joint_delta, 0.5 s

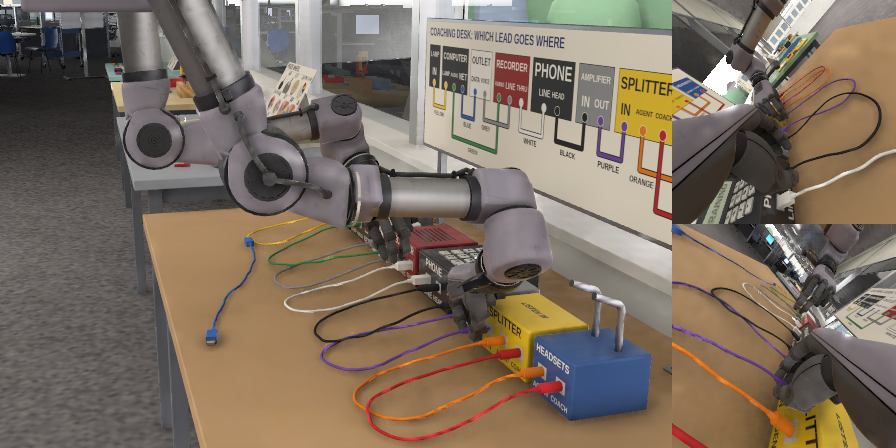R joints 18 -1 68 50 -84 -104, 479 -107 840, 16 24 -96, -11 97 23, 6, tips 15 38 123, 21 58 125, 5 59 124, -11 40 59, -27 39 53. L joints -2 -4 102 44 -80 -83, 421 106 894, 23 -18 -96, -18 96 -22, 29, tips 15 -25 125, 22 -69 125, 5 -69 125, -11 -40 66, -27 -38 60. Torso joints 603. Base. Camera 46 -1149 1291, 21 94 -26, 98 -22 0

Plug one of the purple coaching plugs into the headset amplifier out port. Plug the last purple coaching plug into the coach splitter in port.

R563505413506483451494t504528486i499484494m500485493r500502497l500501498 L505499496500500500501t500500500i500500500m500500500r500500500l500500500 B500500500
